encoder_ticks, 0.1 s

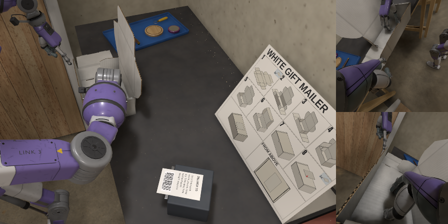R joints 81 -9 -88 75 66 -53 -8, 341 271 837, -7 0 -100, -1 100 0, 51, tips 14 13 124, 21 79 125, 4 79 124, -12 81 122. L joints 105 133 -108 117 92 -56 -39, 113 520 892, -40 15 -90, -85 30 43, 0, tips 27 -84 87, 26 -143 96, 5 -40 64, -10 -38 59. Torso joints 449. Base. Camera 437 -520 1615, 11 67 -74, 99 -16 0
2972,1946,1052,2904,2796,1449,1952,51,14,13,124,21,79,125,4,79,124,-12,81,122,3244,3565,817,3382,3090,1413,1604,0,27,-84,87,26,-143,96,5,-40,64,-10,-38,59,449,0,0,2048

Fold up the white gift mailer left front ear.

2957,1950,1046,2889,2799,1464,1932,50,16,15,124,21,79,126,4,80,125,-12,81,122,3245,3510,826,3362,3098,1408,1617,0,26,-84,87,26,-143,97,5,-41,64,-10,-37,59,448,0,0,2048
